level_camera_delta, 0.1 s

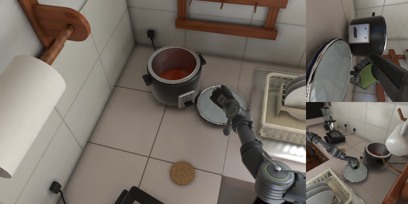R 202 1005 743, 36 71 61, -73 -19 66, 24, tips 16 29 113, 26 68 114, 6 69 114, -12 48 56, -26 46 51. Camera 1979, -8 80 59, 100 10 0

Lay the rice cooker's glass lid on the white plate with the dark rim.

R500500499500500500490t501503499i500499500m500499499r500499500l500500500
